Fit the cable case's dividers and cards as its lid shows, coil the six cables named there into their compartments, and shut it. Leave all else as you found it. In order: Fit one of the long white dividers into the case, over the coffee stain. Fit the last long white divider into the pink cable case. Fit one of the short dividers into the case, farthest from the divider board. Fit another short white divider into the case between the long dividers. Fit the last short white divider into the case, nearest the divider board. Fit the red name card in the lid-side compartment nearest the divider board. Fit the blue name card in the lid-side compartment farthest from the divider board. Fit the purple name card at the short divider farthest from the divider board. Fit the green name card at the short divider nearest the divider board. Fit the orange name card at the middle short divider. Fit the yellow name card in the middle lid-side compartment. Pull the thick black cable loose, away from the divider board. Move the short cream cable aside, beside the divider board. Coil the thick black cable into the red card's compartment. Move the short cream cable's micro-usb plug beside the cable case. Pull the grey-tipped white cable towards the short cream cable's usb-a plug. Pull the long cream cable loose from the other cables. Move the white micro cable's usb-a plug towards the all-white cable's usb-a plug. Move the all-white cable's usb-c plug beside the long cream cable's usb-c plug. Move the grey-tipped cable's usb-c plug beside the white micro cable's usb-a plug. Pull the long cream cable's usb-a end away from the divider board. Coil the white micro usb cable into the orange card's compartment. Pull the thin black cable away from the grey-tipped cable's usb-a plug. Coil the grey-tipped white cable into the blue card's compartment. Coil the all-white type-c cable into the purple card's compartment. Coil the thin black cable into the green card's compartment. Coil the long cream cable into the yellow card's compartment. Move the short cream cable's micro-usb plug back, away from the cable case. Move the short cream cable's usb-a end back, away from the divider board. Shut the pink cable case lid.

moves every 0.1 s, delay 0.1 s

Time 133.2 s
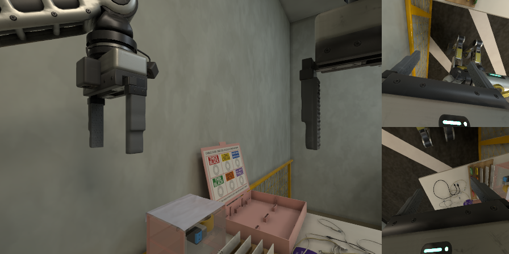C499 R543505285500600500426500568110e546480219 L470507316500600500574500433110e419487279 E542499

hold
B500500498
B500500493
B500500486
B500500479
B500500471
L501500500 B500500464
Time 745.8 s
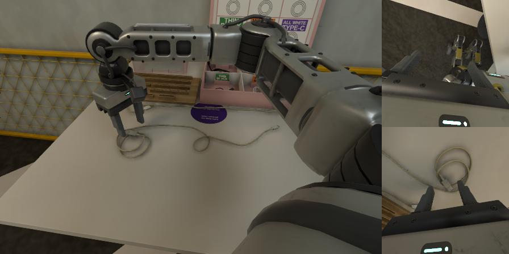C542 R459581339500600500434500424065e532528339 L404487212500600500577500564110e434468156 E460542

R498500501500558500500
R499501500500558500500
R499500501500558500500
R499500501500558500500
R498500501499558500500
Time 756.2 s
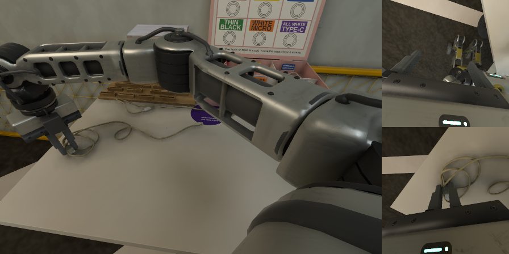C542 R424585323500600500558500582015e497529325 L404489212500600500577500564110e434468155 E460542

R538500494500444499500
R539500498500444499500
R538500503499444499500
R537500507499444500500
R535500511500444500500
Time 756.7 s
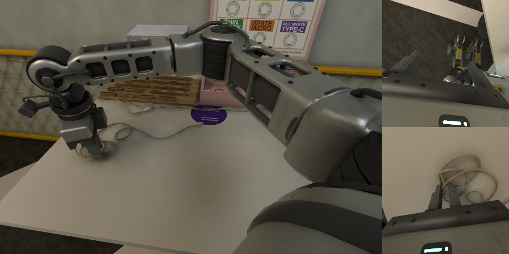C542 R444585321500600500460500592015e515529335 L404489212500600500577500564110e434468155 E460542

R532501515500443500500
R528501519500443499500
R525501521500444500500
R521500521501444500500
R517501521501443500500e518498502
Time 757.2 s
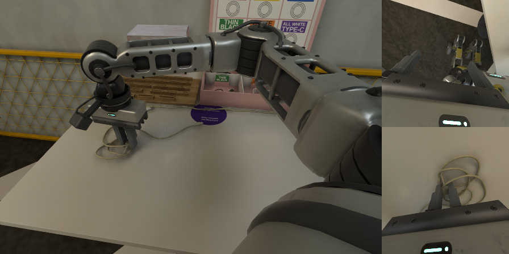C542 R461586329499600499401500513015e533530339 L404489212500600500577500564110e434468155 E460542

R512502521501443500500e512498501
R508503520500444500500e508500501
R504503516500444500500e503501500
R502503512501445500500e501501500
R500503508501454500500e499500500
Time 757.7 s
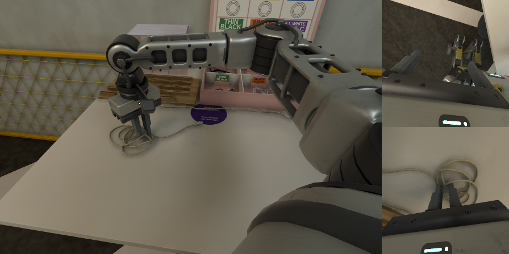C542 R467586339499600499438499422015e539529339 L404488211500600500577500564110e434468155 E460542

R500502505500465500500
R499501503500480500500
hold
hold
hold
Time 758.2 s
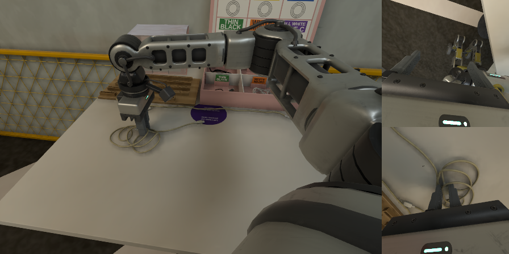C542 R467587342500600499486499401015e539529339 L404488212500600500577500564110e434468156 E460542

R500500500500499500500
hold
R500501500500500500510
R500501500500501500509
hold
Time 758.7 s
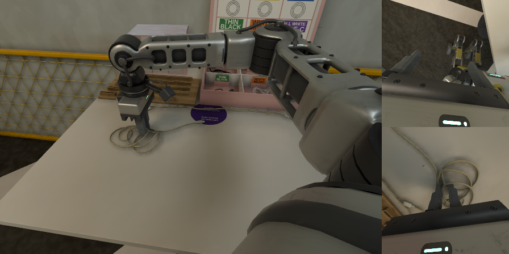C542 R467587342500600500486499401015e539529339 L404488212500600500577500564110e434468156 E460542

R500500500500500500500
R500499500
R500493500
R500487500500505500500
R500484500500526500500
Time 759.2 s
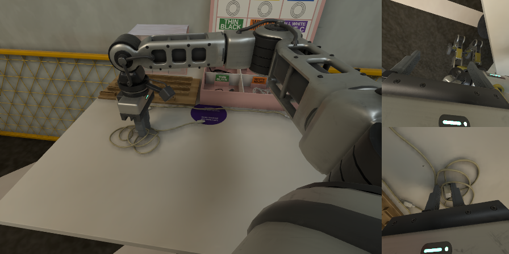C542 R467586342500600500486500401024e539529339 L404488212500600500577500564110e434468155 E460542

R500485500500546500540
R500491500500556500540
R499498501500558500540
R498501501499558500513
R498500501499558500500e498498500
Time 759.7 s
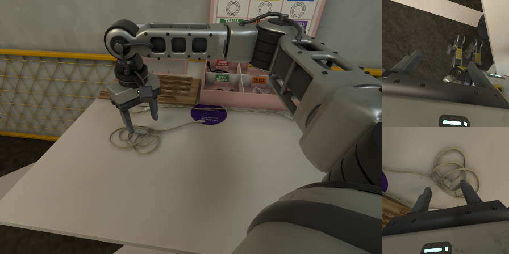C542 R466580342500600500421500439066e539527339 L404488212500600500577500564110e434468156 E460542

R499500501499558500500
R499500501500558500500
R499501500500559500500
R498500500500559500500e497498500
R499500501499558500500
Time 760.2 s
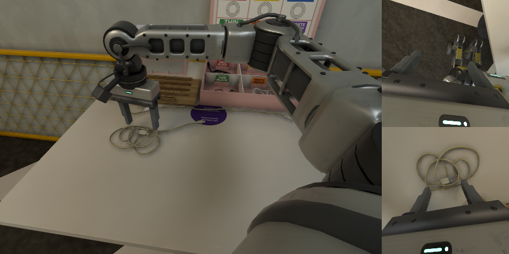C542 R466581343500600500408500539070e538527339 L404489212500600500577500564110e434468155 E460542

R499500501499558500500
R499501501500558500500
R498501501500558499500e498497499
R498500501500558500500 Le501503502
R499499501500558500500
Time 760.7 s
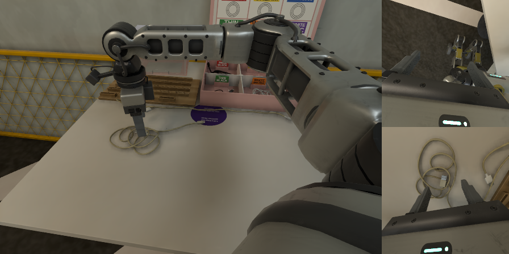C542 R465581343500600500490500599070e537526339 L404488211500600500577500564110e434468156 E460542

R499499500500558500500
R499502500499558500500
R498500501500558500500
R499500501500558500500
R499500501500558500500
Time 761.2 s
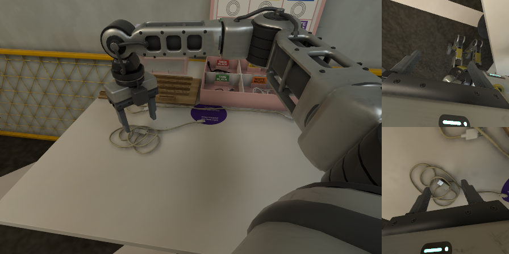C542 R464581343500600500582500558070e537525339 L404488211500600500577500564110e434468156 E460542

R499500501499558500500
R498500501499558500500
R498501501500558500500
R498501501500558500500
R499500500499558500500e497497500
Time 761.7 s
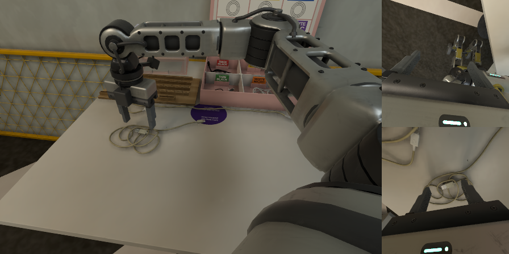C542 R463581344499600500590500457070e536525339 L404488212500600500577500564110e434468156 E460542

R499500501499559500500
R499500501500553499500
R500501500500532499500
R500500500500512500500
hold
